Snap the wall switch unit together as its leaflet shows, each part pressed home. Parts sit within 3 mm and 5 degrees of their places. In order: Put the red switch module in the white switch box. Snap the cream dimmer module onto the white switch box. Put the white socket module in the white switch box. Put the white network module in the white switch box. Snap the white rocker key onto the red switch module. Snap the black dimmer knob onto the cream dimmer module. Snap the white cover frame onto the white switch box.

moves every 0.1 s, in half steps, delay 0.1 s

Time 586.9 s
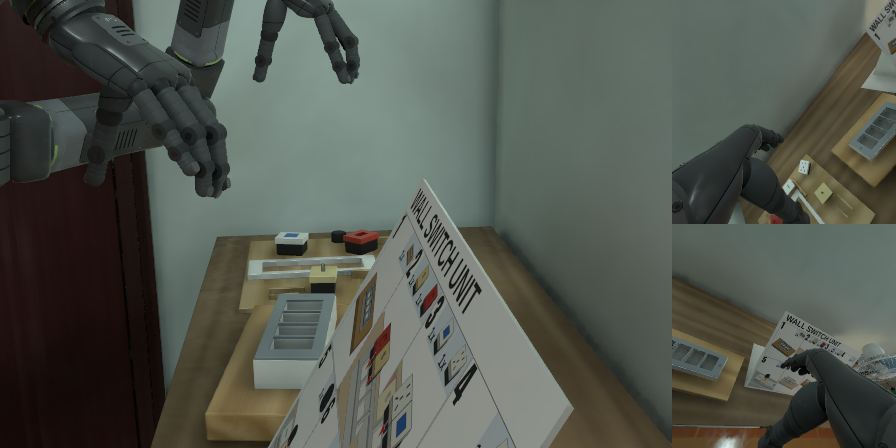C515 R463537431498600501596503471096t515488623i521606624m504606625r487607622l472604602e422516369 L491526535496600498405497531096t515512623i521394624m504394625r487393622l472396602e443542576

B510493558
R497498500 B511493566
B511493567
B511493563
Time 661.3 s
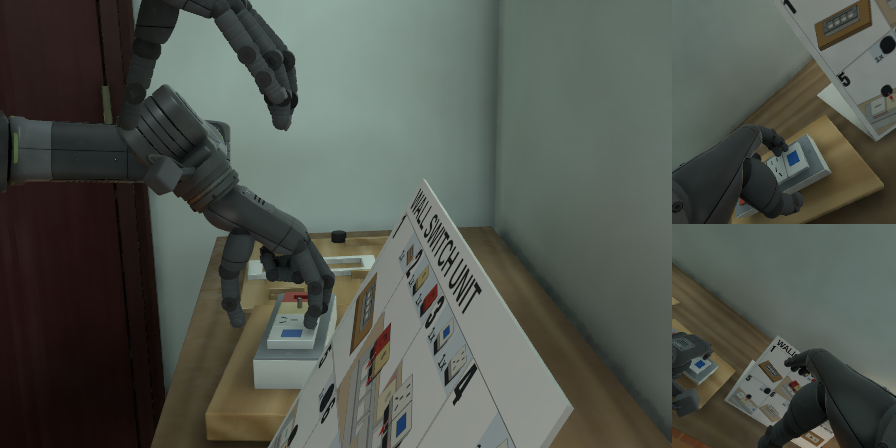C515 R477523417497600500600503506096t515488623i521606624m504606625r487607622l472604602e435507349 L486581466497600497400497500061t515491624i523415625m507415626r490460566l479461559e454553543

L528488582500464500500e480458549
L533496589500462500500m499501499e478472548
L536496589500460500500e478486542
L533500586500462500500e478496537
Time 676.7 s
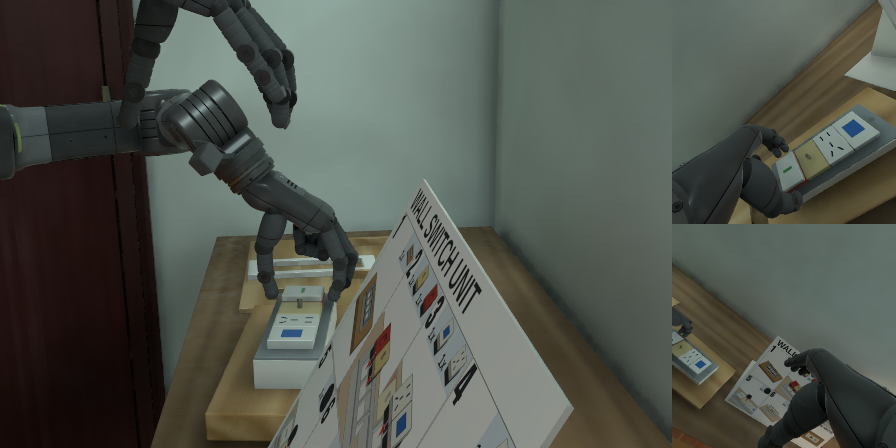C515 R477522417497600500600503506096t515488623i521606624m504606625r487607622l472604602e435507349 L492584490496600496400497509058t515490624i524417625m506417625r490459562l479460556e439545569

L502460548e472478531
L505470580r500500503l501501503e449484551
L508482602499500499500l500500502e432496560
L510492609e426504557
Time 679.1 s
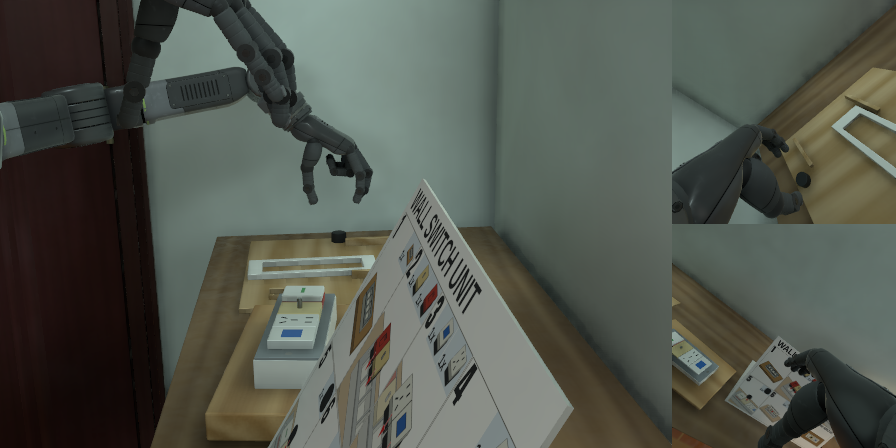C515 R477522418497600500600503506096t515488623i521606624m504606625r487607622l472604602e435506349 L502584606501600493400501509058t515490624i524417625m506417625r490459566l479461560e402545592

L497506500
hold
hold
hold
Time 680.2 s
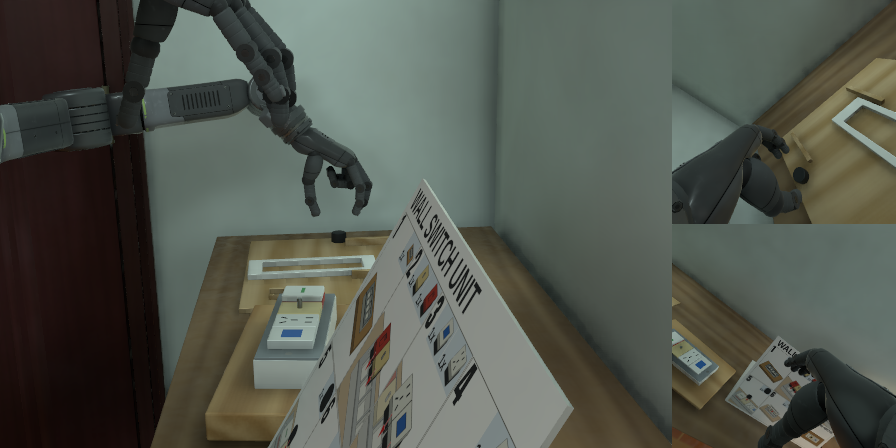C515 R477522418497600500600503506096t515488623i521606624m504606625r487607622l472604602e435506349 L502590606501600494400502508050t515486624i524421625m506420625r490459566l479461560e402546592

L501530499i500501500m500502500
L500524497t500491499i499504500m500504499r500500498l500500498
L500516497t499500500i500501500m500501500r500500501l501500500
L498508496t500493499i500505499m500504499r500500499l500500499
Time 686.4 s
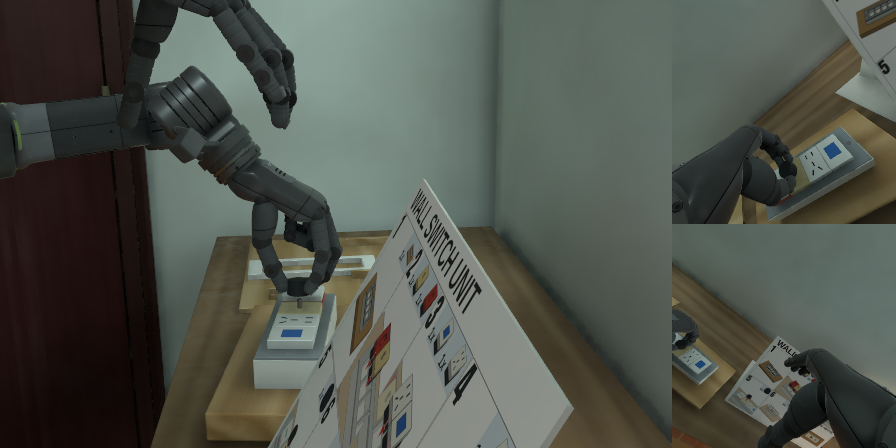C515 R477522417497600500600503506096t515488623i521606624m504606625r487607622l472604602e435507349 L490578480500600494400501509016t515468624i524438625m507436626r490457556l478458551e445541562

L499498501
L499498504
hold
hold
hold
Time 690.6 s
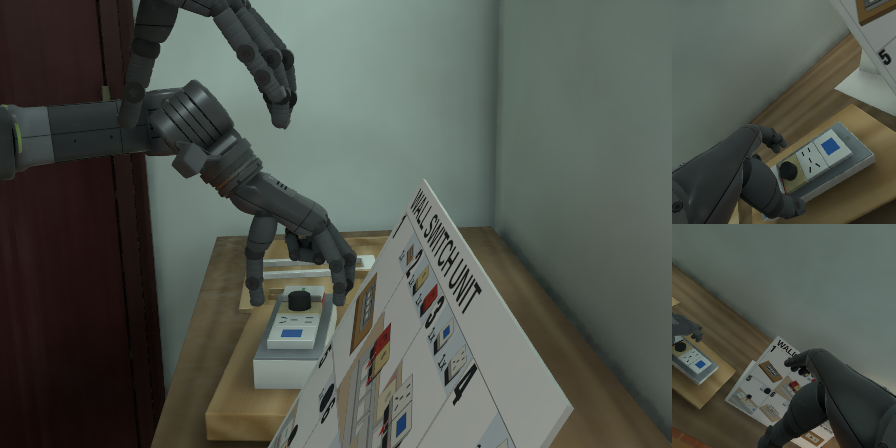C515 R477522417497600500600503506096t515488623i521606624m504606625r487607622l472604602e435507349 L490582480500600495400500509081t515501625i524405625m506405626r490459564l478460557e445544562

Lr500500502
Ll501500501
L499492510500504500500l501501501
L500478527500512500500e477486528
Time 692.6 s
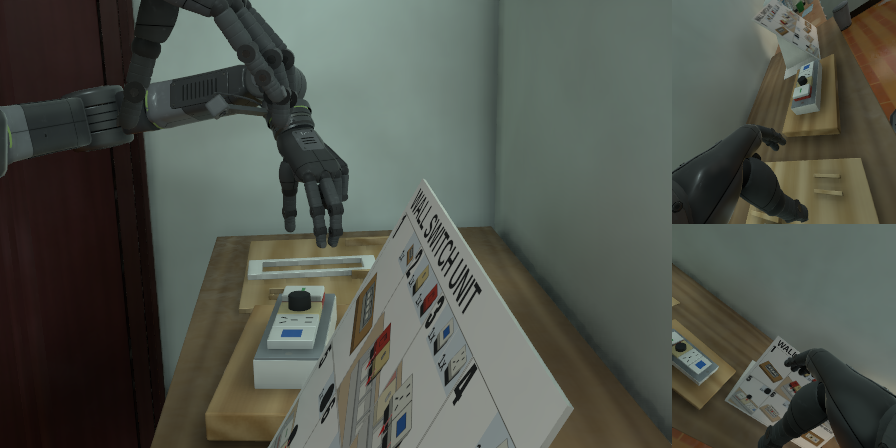C515 R477522418497600500600503506096t515488623i521606624m504606625r487607622l472604602e435507349 L490579542496600498453500588088t515505625i524401625m506402626r490460566l479461559e410545589

L502502578503538500500
L502502578503538500500
L502506572501536499500
L499510564501530499500
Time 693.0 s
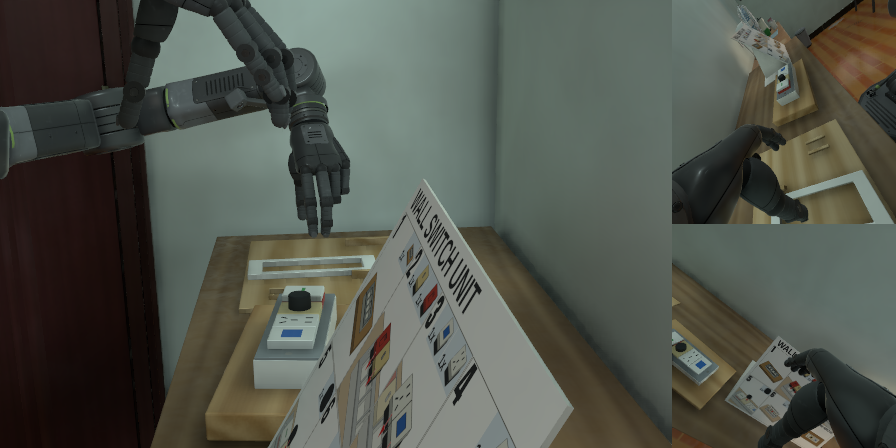C515 R477522418497600500600503506096t515488623i521606624m504606625r487607622l472604602e435507349 L491580559496600500479499598088t515505625i524401625m506402626r490460566l479461559e415546587

L498516550503524500500e526496486
L499520531503516500500e519496488
L498518514501510501500
L497512506
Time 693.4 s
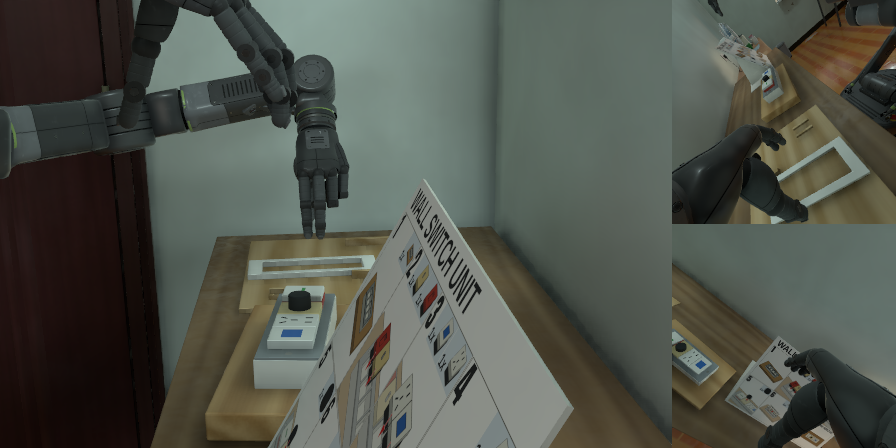C515 R477522418497600500600503506096t515488623i521606624m504606625r487607622l472604602e435507349 L491584569497600501494499600088t515505625i524401625m506402626r490460566l479461559e420546584

L497508500
hold
hold
hold
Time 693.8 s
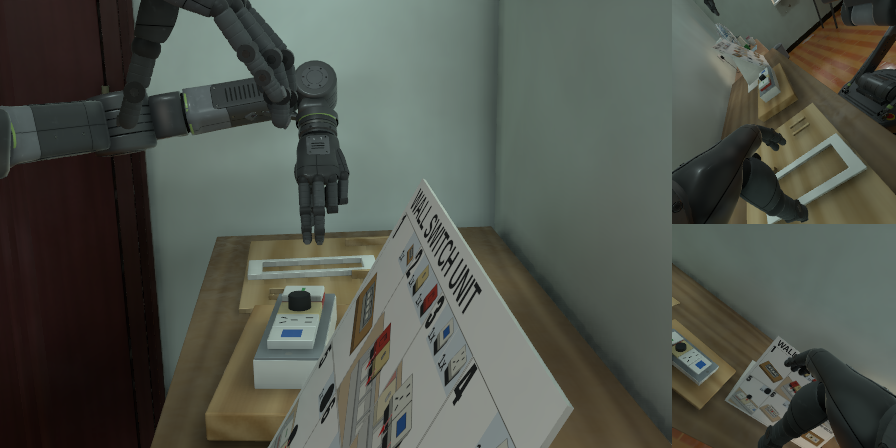C515 R477522418497600500600503506096t515488623i521606624m504606625r487607622l472604602e435506349 L491586569496600501495499600088t515505625i524401625m506402626r490460566l479461559e421547583

hold
hold
L498496496
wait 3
L499516499
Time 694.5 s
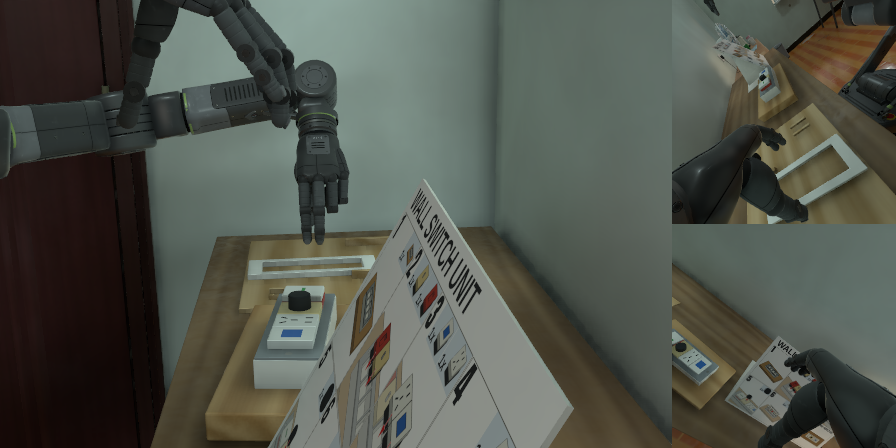C515 R477522418497600500600503506096t515488623i521606624m504606625r487607622l472604602e435506349 L491586569496600501495499600088t515505625i524401625m506402626r490460566l479461559e420547584

L499536499501500499500
L499546499
L496544499
L496538499
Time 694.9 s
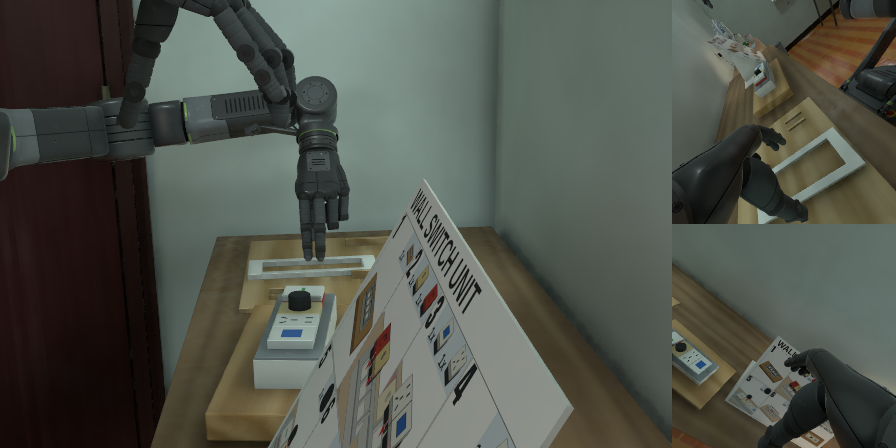C515 R477522418497600500600503506096t515488623i521606624m504606625r487607622l472604602e435506349 L491594569496600502495498600088t515505625i524401625m506402626r490460566l479461559e420549584

L496528499
L497518497
L497510497
L499502499
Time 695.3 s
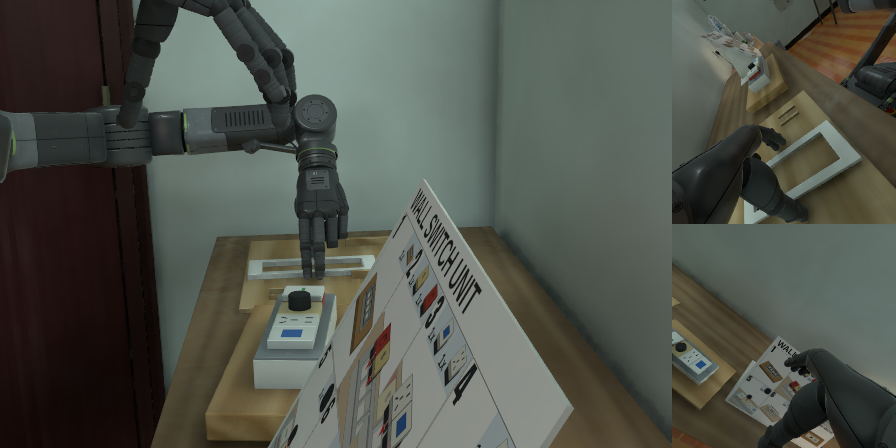C515 R477522418497600500600503506096t515488623i521606624m504606625r487607622l472604602e435506349 L490600569496600502495498600088t515505625i524401625m506402626r490460566l479461559e419552584

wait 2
Lt500498500i500502500m500502500
Lt500492500i500508500m500508500
Lt500489500i500511500m500511500
Lt500489500i500511500m500512500
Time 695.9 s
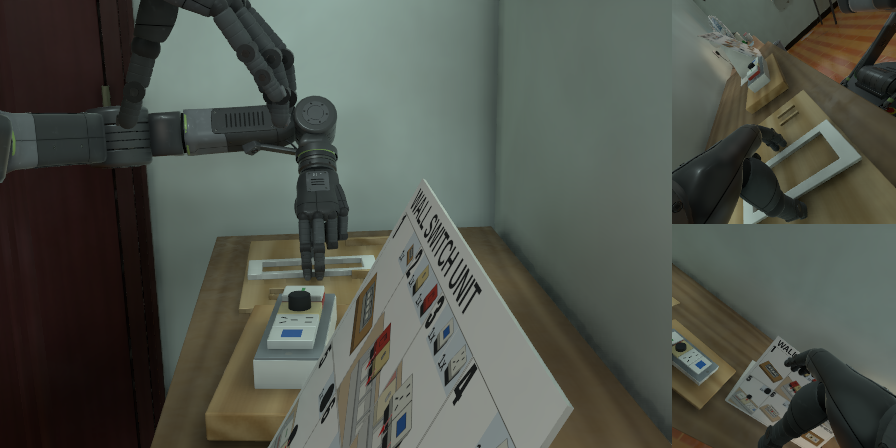C515 R477522418497600500600503506096t515488623i521606624m504606625r487607622l472604602e435506349 L490600569497600501495498600079t515501625i523407626m506406626r490460566l479461559e419552584

L499496499t500496500i500501500m500501500
Lt500490500i500503500m500503499r500500497l500500498
L499492499t500483500i500507500m500506499
L497480497t500483500i499509500m500508499r500500497l501500497
L498470496t501482499i499510500m500510499r500500497l501499497
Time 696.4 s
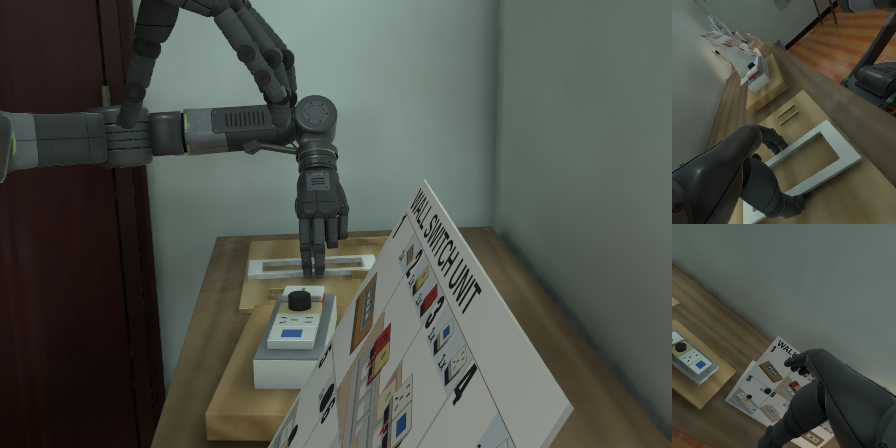C515 R477522418497600500600503506096t515488623i521606624m504606625r487607622l472604602e435506349 L490600569496600502495498600068t515494625i524412625m506411625r490460564l479461558e419552584

L498464496t501483499r500500497
L499464499r500500497l500500498
L499474499m500509499r500500497l500500498
hold
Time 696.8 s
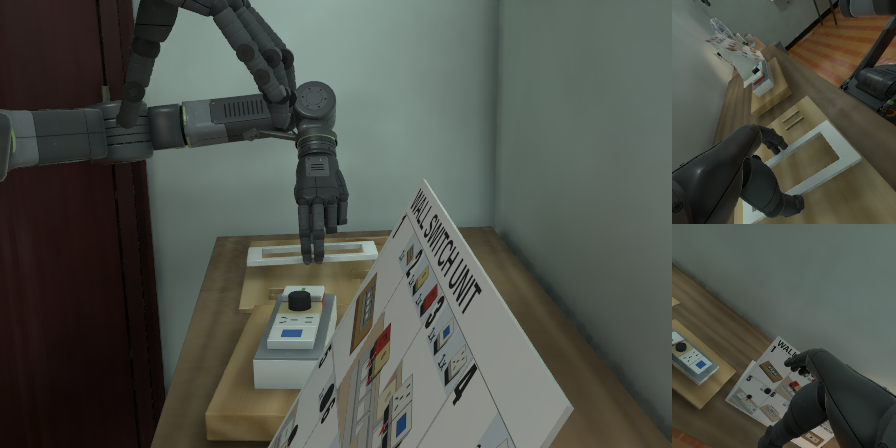C515 R477522418497600500600503506096t515488623i521606624m504606625r487607622l472604602e435506349 L490593569497600502495498600067t515494625i523412626m506412625r490460561l479460555e419550584

Lr500499497l500499498
hold
hold
L498478482500492500500r500499499l500499499
L497462459500482500500e479484514
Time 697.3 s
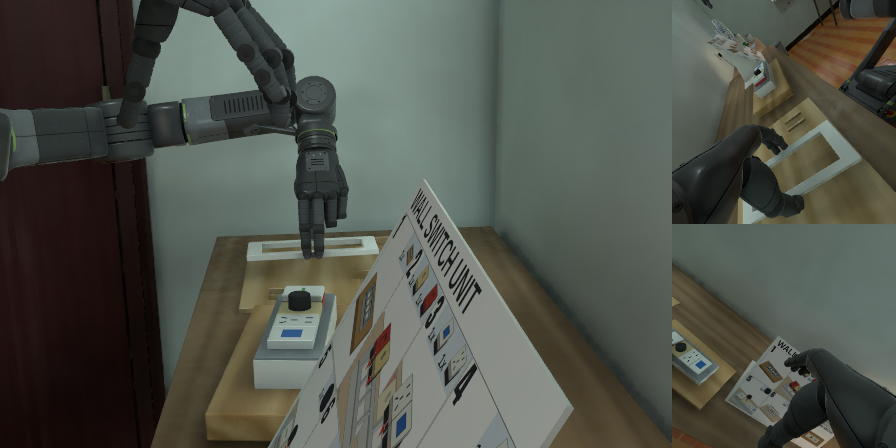C515 R477522418497600500600503506096t515488623i521606624m504606625r487607622l472604602e435506349 L490592569497600502495498600067t515494625i523412626m506412625r490459557l479459552e420550584

L495458437500472500500
L496466421500466500500r499499499
L496472412499462499500
L493478413499462499500
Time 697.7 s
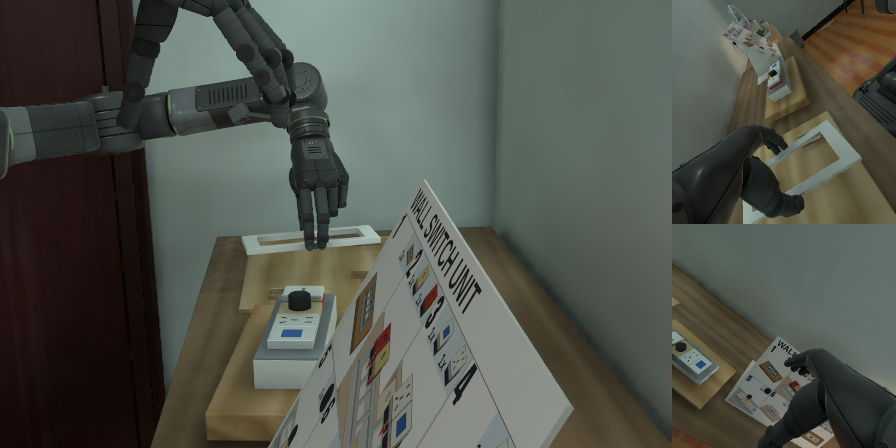C515 R477522418497600500600503506096t515488623i521606624m504606625r487607622l472604602e435506349 L490585557496600501477498597067t515494625i523412626m506412625r490458557l478459551e414547587

L493478413500462500500
L496478412500462500500
L497476411497460500500e503486500
L498478412497460500500
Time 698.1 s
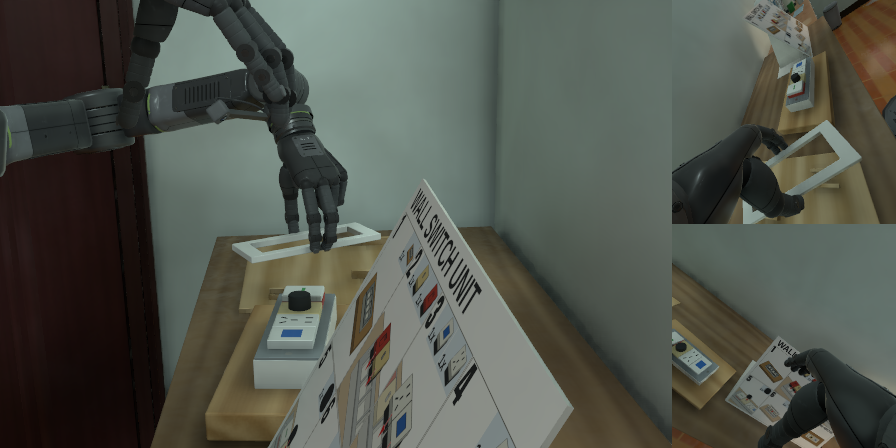C515 R477522418497600500600503506096t515488623i521606624m504606625r487607622l472604602e435506349 L490581539496600501451497587067t515494625i523412626m506412625r490457556l478459551e411546588

L500476414500460500500
L500478414500460500500
L497478414500460500500
L494478414499460499500
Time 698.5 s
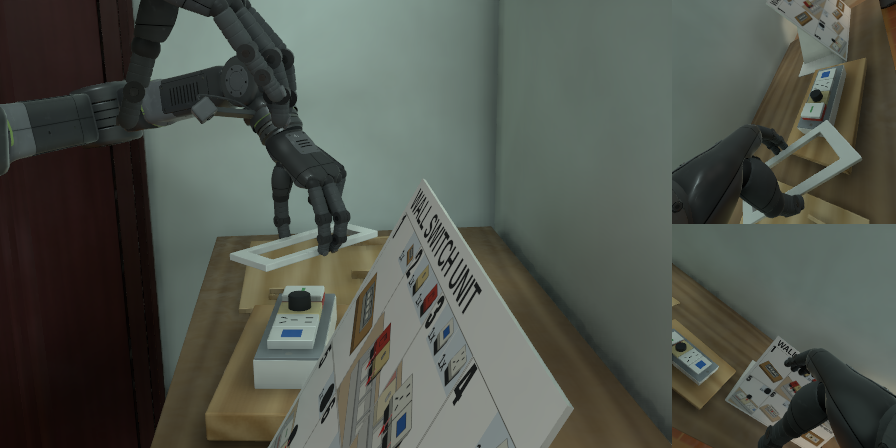C515 R477522418497600500600503506096t515488623i521606624m504606625r487607622l472604602e435507349 L491577520496600499428498570067t515494625i523412626m506412625r490457556l478459551e415544587

L494476414499460499500
L496476412499462501500e563476457
L497474411499462501500e570470447
L497474411500460500500
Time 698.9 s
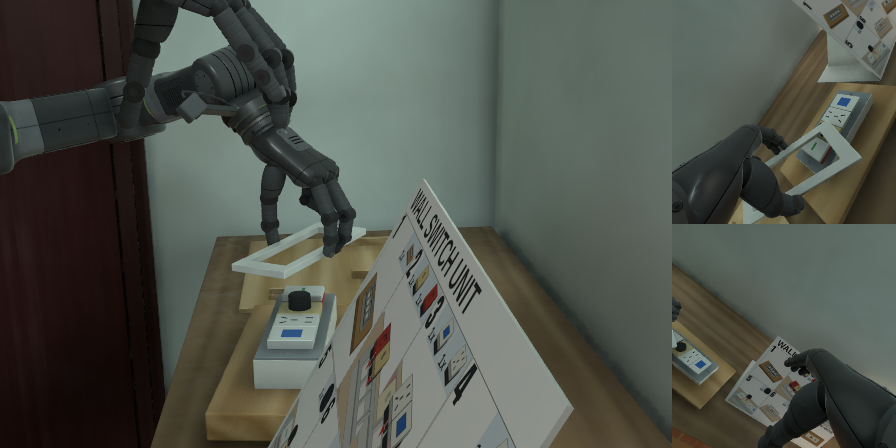C515 R477522417497600500600503506096t515488623i521606624m504606625r487607622l472604602e435507349 L491573502496600498412498547067t515494625i523412626m506412625r490457556l478459551e426540580

L497482411500460500500
L494492414500462500500
L494518427500466500500
L494538444499474499500
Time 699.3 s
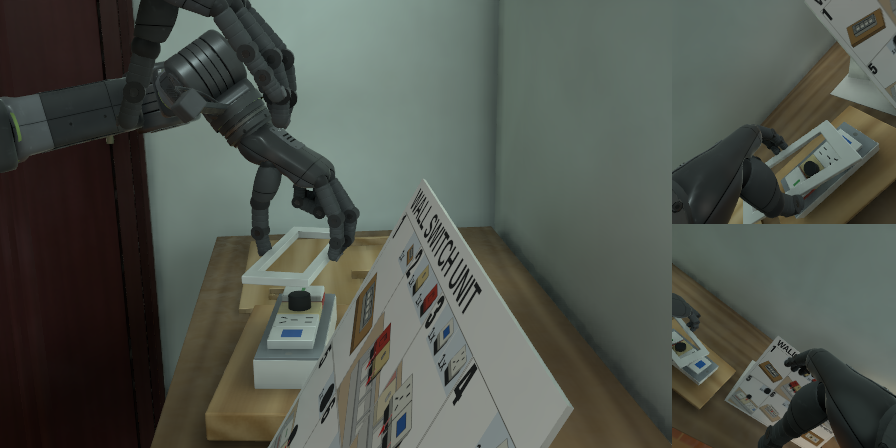C515 R477522417497600500600503506096t515488623i521606624m504606625r487607622l472604602e435507349 L491570484497600497402497521067t515494625i523412626m506412625r490457556l478459551e442535565

L497542470499486499500
L497534489500494500500
L497522497e503504497
L496512499t502483499
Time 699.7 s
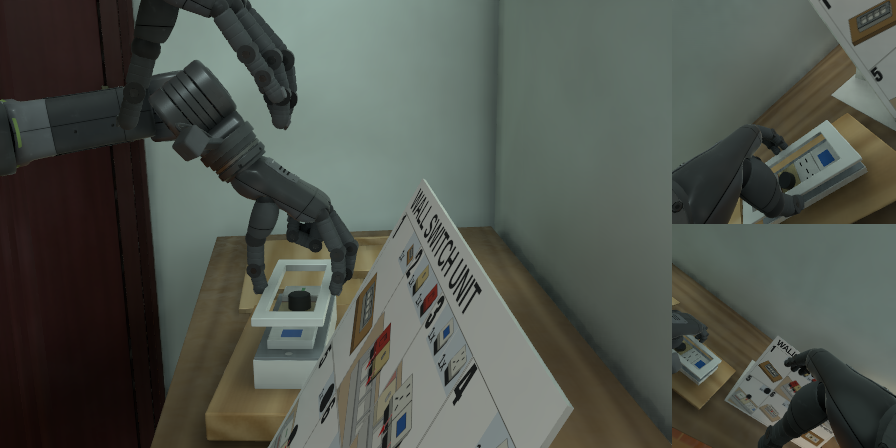C515 R477523417497600500600503506096t515488623i521606624m504606625r487607622l472604602e435507349 L491577476498600496400498508067t515494625i523412626m506412625r490457556l478459551e448538557

L497502500
hold
hold
hold
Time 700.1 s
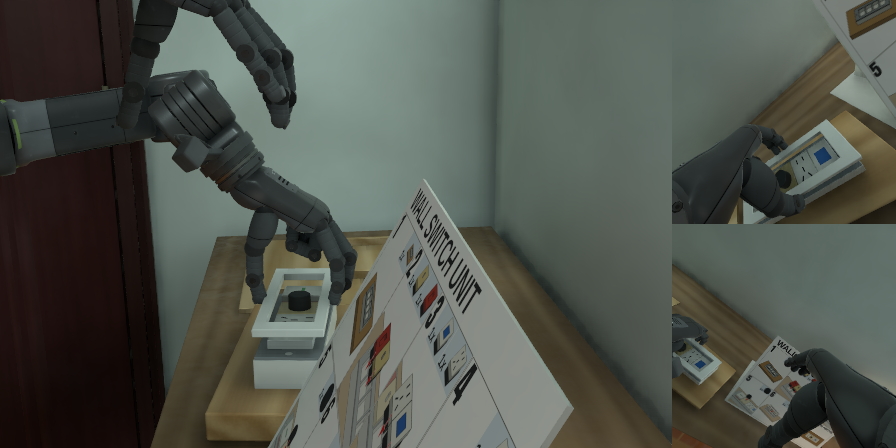C515 R477522417497600500600503506096t515488623i521606624m504606625r487607622l472604602e435507349 L491579475498600496400498508067t516494625i523412626m506412625r490457556l478459551e448538557

hold
hold
L497500503
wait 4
Lt500483499i500510500
hold
hold
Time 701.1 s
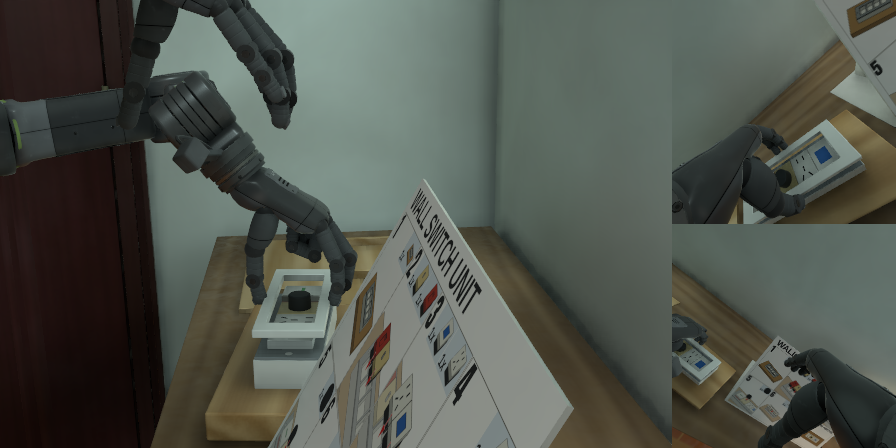C515 R477522417497600500600503506096t515488623i521606624m504606625r487607622l472604602e435507349 L490580476497600496400498508067t516494625i523412626m506412625r490457556l478459551e448538557

L497506500
L497514500
L496516502
L496514502
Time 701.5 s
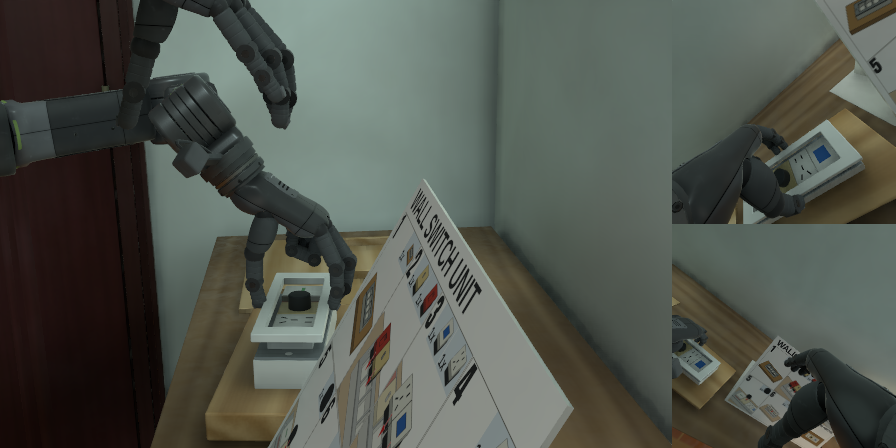C515 R477522417497600500600503506096t515488623i521606624m504606625r487607622l472604602e435507349 L490581476497600496400498508067t516494625i524412626m506412625r490457556l478459551e448539557

L497514500
L499516501
L497518500
L496514502
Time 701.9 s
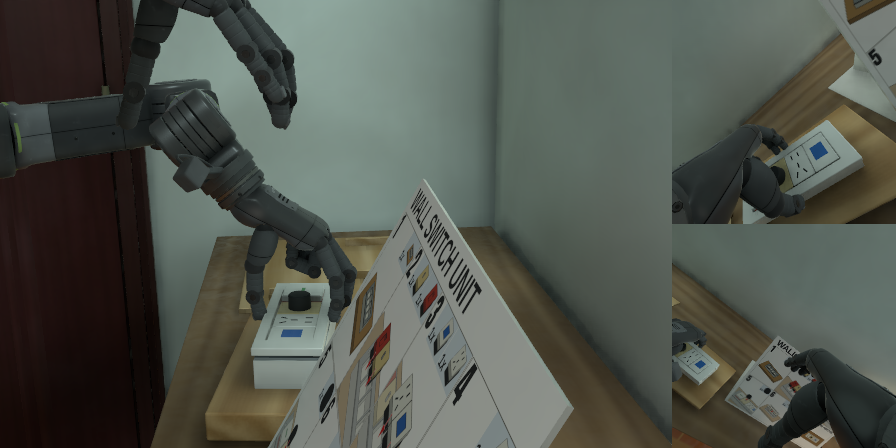C515 R477523417497600500600503506096t515488623i521606624m504606625r487607622l472604602e435507349 L490585476498600496400498508067t516494625i524412626m506412625r490457556l478459551e448541558

L496514502
hold
hold
L496502502
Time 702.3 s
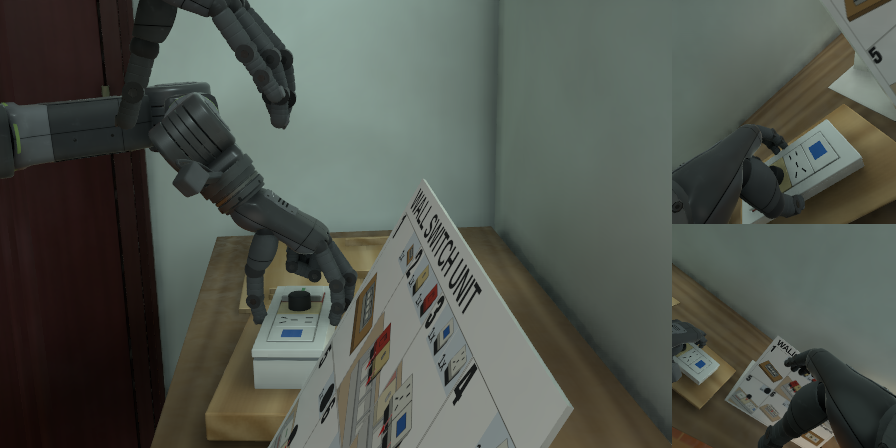C515 R477522417497600500600503506096t515488623i521606624m504606625r487607622l472604602e435507349 L490585476498600496400499508067t516494624i524412625m506412625r490457556l478459551e448541558

L496496502
L496496502
hold
hold
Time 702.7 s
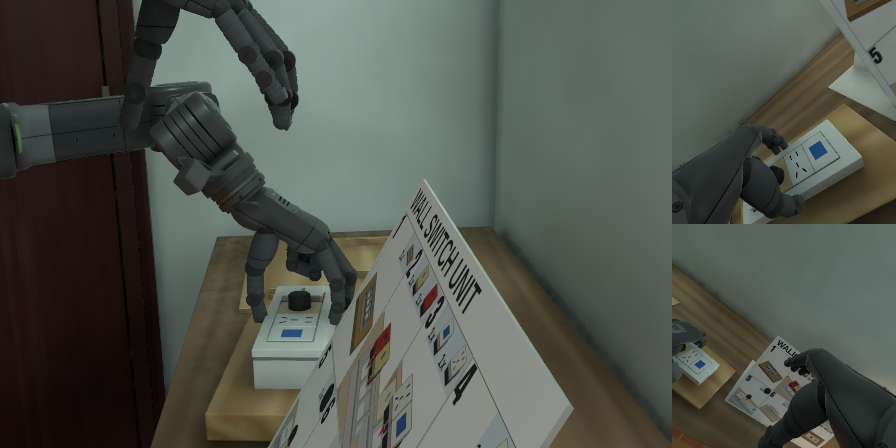C515 R477523417497600500600503506096t515488623i521606624m504606625r487607622l472604602e435507349 L490585476498600496400498508067t516494624i524412626m506412625r490457556l478459551e448541558

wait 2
Lt500492500i500505500m500504500
L497496500t500501500i500501500m500501500
Li500499500m500499500
Lt500502500i500499500m500499500
Lt500502500i500498500m500498500
Lt500503500i500498500m500498500
Lt500508500i500491500m500492500r500501502l500501502
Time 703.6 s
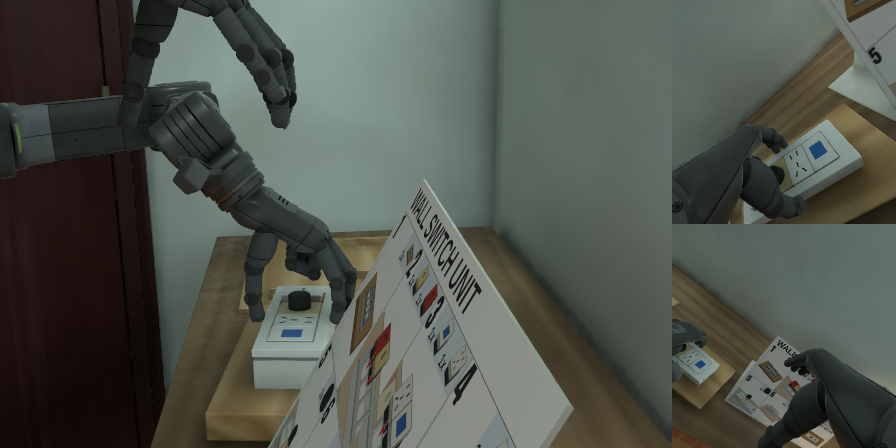C515 R477522417497600500600503506096t515488623i521606624m504606625r487607622l472604602e435507349 L490585476497600496400498508072t516497624i524409625m506409625r490457556l478459551e448541558

Lt499509500m500492500r500502506l501502505
Ll500501504
L499498501
L499488501r500500502l500500502
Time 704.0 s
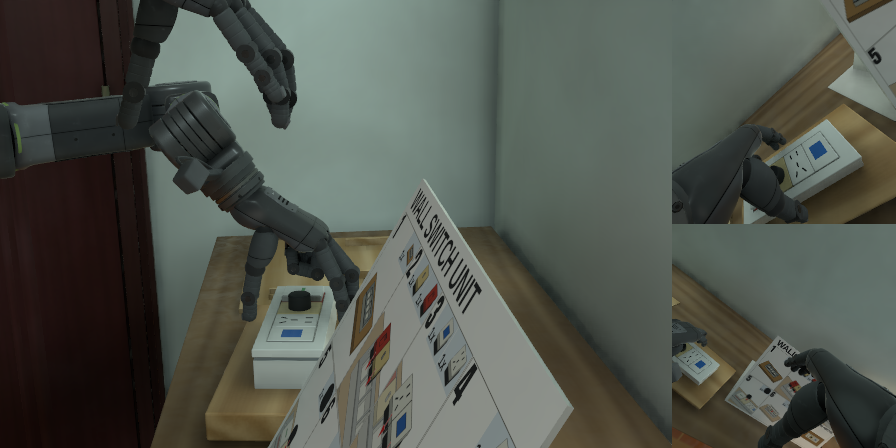C515 R477522417497600500600503506096t515488623i521606624m504606625r487607622l472604602e435507349 L490585476497600496400498508090t515506624i524400625m506401625r490459562l478460555e448541558

L497472500r500500502
L493452502
L486434506r500500502l500500502e493464507
L471424517r500500502e485456516
